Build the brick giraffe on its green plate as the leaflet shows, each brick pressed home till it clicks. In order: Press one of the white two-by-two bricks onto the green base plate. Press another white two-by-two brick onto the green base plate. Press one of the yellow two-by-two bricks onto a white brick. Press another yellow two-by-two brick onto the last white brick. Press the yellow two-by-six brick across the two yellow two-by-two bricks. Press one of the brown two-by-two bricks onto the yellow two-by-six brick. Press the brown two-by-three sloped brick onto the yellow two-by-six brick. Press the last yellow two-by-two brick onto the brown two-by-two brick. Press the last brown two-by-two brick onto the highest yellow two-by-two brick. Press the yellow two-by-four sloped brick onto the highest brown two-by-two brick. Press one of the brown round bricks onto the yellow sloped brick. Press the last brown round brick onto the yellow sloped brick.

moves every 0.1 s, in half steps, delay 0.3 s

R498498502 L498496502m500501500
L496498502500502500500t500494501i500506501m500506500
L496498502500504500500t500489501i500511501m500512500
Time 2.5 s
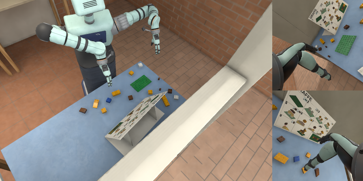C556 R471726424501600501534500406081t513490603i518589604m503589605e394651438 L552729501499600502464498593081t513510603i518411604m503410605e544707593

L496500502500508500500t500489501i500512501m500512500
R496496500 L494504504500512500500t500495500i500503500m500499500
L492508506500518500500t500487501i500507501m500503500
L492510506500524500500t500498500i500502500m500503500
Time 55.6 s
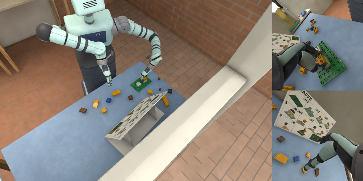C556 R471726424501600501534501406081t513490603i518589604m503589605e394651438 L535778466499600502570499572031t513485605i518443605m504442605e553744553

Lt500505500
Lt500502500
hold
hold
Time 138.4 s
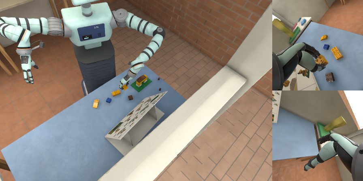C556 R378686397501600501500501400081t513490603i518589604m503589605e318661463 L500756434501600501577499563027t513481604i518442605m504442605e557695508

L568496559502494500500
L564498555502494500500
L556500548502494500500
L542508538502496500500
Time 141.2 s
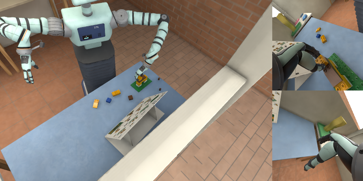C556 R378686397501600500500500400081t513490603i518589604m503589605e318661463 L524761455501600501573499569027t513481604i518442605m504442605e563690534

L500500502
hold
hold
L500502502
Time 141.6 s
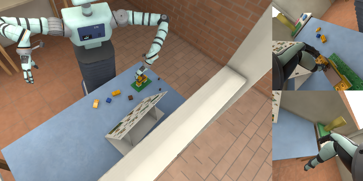C556 R378686397501600500500500400081t513490603i518589604m503589605e318661463 L524762455501600501573499569027t513481604i518442605m504442605e563691534

L500504502
L500506502
L500508502
L500508502
L500510502
L500510502
L500510502
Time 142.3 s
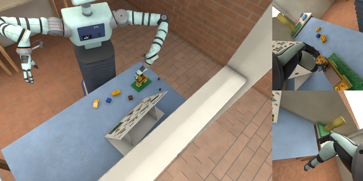C556 R378686398501600500500500400081t513490603i518589604m503589605e318661463 L524762455501600501573499569026t513481604i518442605m504442605e563691534

L500510502
L500512504
hold
hold
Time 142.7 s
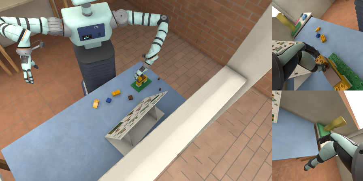C556 R378686398501600500500500400081t513490603i518589604m503589605e318661463 L524763455501600501572499569026t513482604i518443605m504443605e563691533

hold
L500504502
L500500502
L500496502
L500494502
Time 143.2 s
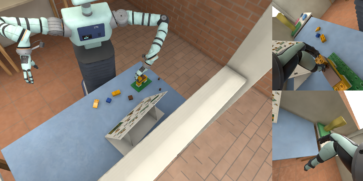C556 R378687398501600500500500400081t513490603i518589604m503589605e318661463 L524763455501600501572499569026t512482604i518443605m504443605e563691533

L500492502
L500490502
hold
hold
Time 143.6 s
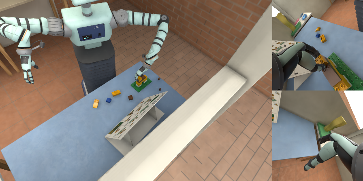C556 R378687397501600501500501400081t513490603i518589604m503589605e318661463 L524763455501600502573499569027t512482604i518442605m504442605e563691534

L498496502
hold
hold
L500498502
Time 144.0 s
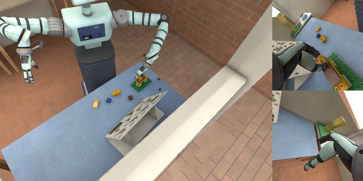C556 R378686397501600500500500400081t513490603i518589604m503589605e318661463 L524762455501600501573499569027t512482604i518442605m504442605e563691534

L500500502
L500504502
hold
hold
hold
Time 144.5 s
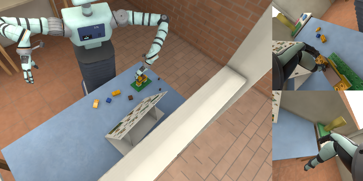C556 R378686397501600500500500400081t513490603i518589604m503589605e318661463 L524762455500600501573499569027t512482604i518442605m504442605e563691534

Lt500488498i500507498m500505499
Lt500496499i500502499m500502499
Lt500501500i500499500m500499500
Lt500501500i500499500
Lt500502500i500498500m500498500
Lt500502500i500498500m500497500
Lt500505500i500494500m500493500
Lt500508500i500491500m500490500
Lt500506500
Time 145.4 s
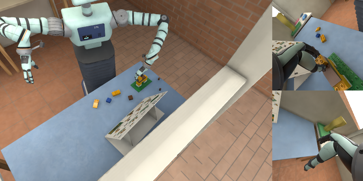C556 R378686397501600500500500400081t513490603i518589604m503589605e318661463 L524763455501600501573499569031t512484604i518440605m504440605e563691534

hold
Lm500499500
hold
hold
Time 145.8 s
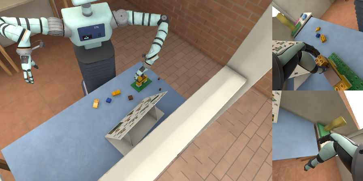C556 R378686397501600500500500400081t513490603i518589604m503589605e318661463 L524763455501600501573499569047t512491604i518432605m504431606e563691534

hold
L498496502
L498492502
L500484502
L500472502
L498462500500502500500
L494456494500504500500e498480494
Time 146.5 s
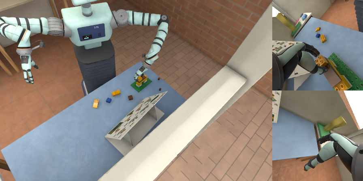C556 R378686397501600500500500400081t513490603i518589604m503589605e318661463 L524762455501600501573499569048t512491604i518431605m504430606e563691534

L491456486500508500500
L479472465500516500500
L470490445500522500500
L467504435500526500500
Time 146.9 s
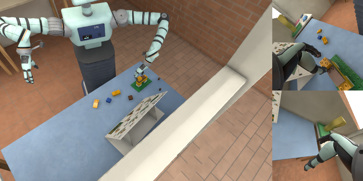C556 R378686398501600500500500400081t513490603i518589604m503589605e318661463 L523754454501600501574499567048t512491604i518431605m504430606e563687533

L467514435500526500500
L470528443498524500500
L472542449498522498500
L472550451498522498500
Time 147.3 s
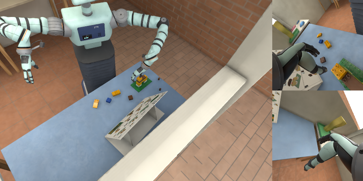C556 R378687397501600500500500400081t513490603i518589604m503589605e318661463 L517753441501600502585498553048t512491604i518431605m504430606e560694517

L476552453498520498500
L481554463498514500500e466538449
L487554475498510500500
L494546488
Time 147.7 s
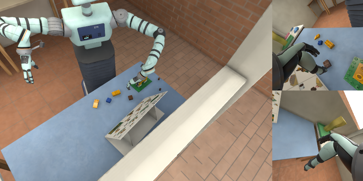C556 R378686398501600500500500400081t513490603i518589604m503589605e318661463 L510763429501600502593498537048t512491604i518431605m504430606e553704502

L498536500
L500526506
L500514504
L502506502
